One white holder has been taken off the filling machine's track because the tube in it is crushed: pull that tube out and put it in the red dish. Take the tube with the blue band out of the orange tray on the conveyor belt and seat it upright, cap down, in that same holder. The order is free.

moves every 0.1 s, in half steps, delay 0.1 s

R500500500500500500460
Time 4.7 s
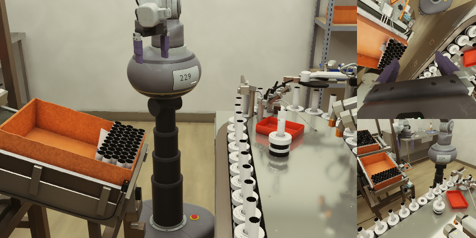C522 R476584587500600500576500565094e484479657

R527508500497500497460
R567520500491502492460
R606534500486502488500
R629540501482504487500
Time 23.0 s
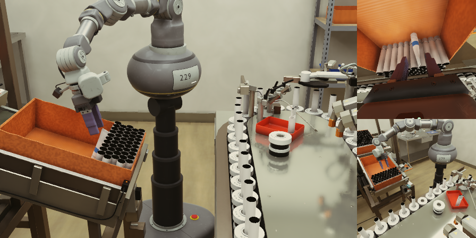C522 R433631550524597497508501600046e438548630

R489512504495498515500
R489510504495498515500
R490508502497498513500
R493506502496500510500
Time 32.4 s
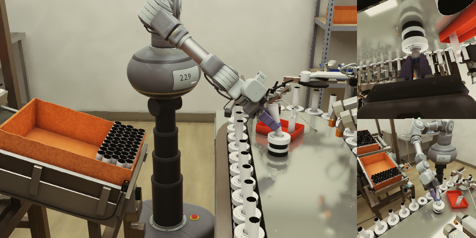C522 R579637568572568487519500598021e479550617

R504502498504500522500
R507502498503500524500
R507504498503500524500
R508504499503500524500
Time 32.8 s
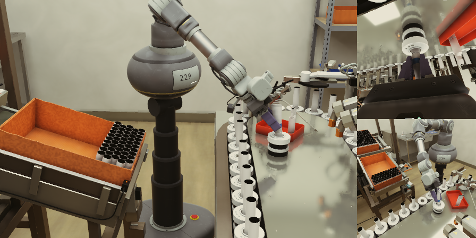C522 R579637567563576488519499598021e488543617

R506506500503500521500
R506510500501500517500
R503512500501500511500
R502512501
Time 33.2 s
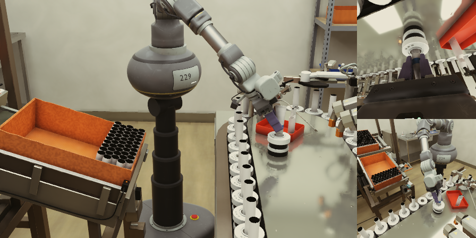C522 R581638567554584490519500598021e498539618

R500512500
R500512500
R500514500
R500512500
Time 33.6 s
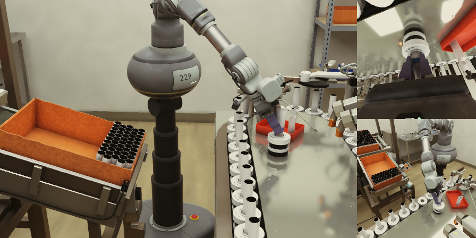C522 R581640567552585490519500598021e501540619

hold
hold
R500500500
hold
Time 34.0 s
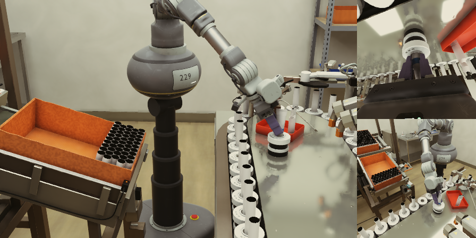C522 R581641567552585490519500598021e500541618

hold
R500500500500500500500
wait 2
R502500501500500500539
hold
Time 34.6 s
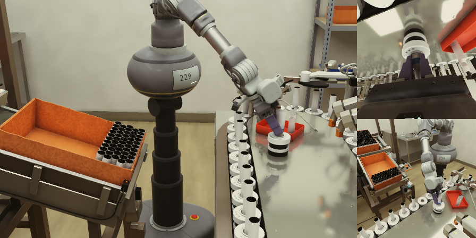C522 R581641567552585490519500598021e500541618

hold
hold
hold
hold
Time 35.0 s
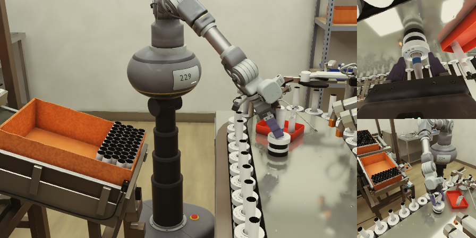C522 R581641567552585490519500598060e501541619

R493492502
R468460507
R441426510
R417400513
R409396516
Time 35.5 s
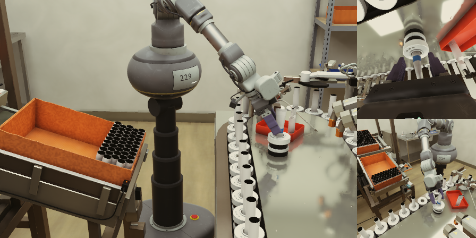C522 R577637568552585490519500598060e497536619

R413404517
R426420515
R448448511
hold
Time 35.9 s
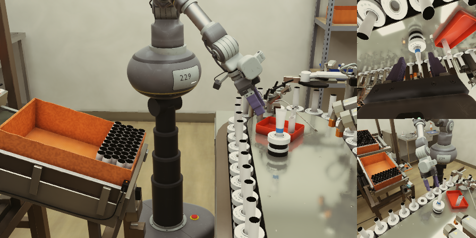C522 R564621570552585489519501598060e484521623

R490492502
hold
hold
hold
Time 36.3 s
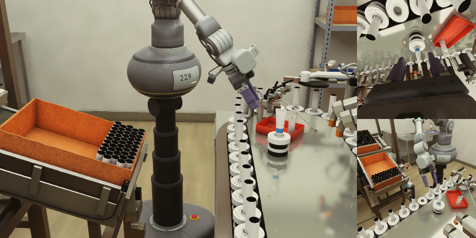C522 R561618571552585490519500598060e481518624

hold
hold
hold
hold
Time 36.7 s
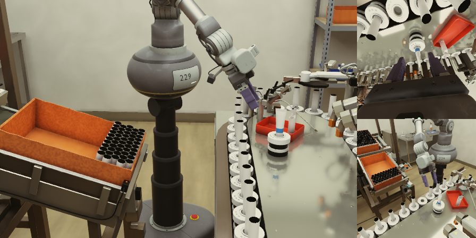C522 R560618571552585490519500598060e481518624

hold
hold
hold
hold
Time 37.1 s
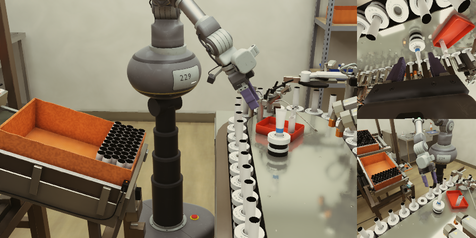C522 R560618571552585490519500598060e481518624

done
